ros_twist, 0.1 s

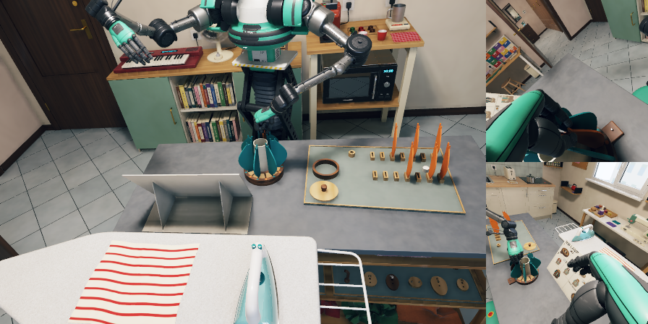R 533 -213 1339, -34 26 -90, 59 81 1, 96, tips 15 -12 123, 21 106 124, 4 106 125, -13 107 122, -28 104 102. L 386 172 964, -2 -7 -100, -19 98 -6, 3, tips 15 -34 125, 16 -59 126, 7 -44 73, -10 -41 65, -22 -39 59. Base. Camera 1414 710 1764, -65 -42 -63, -45 88 -13

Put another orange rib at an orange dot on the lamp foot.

right_twist: {linear: {x: 0.000, y: 0.000, z: 0.000}, angular: {x: 0.00, y: 0.00, z: 0.00}}
right_gripper: {position: 0.096}
right_thumb: {thumb_x: 0.000, thumb_y: 0.000, thumb_z: 0.000}
right_index: {index_x: 0.000, index_y: 0.000, index_z: 0.000}
right_middle: {middle_x: 0.000, middle_y: 0.000, middle_z: 0.000}
right_ring: {ring_x: 0.000, ring_y: 0.000, ring_z: 0.000}
right_little: {little_x: 0.000, little_y: 0.000, little_z: 0.000}
left_twist: {linear: {x: -0.015, y: 0.000, z: 0.063}, angular: {x: 0.00, y: 0.00, z: 0.00}}
left_gripper: {position: 0.003}
left_thumb: {thumb_x: 0.000, thumb_y: 0.000, thumb_z: 0.000}
left_index: {index_x: 0.000, index_y: 0.000, index_z: 0.000}
left_middle: {middle_x: 0.000, middle_y: 0.010, middle_z: 0.011}
left_ring: {ring_x: 0.000, ring_y: 0.000, ring_z: 0.000}
left_little: {little_x: 0.000, little_y: 0.000, little_z: 0.000}
cmd_vel: {linear: {x: 0.000, y: 0.000}, angular: {z: 0.00}}
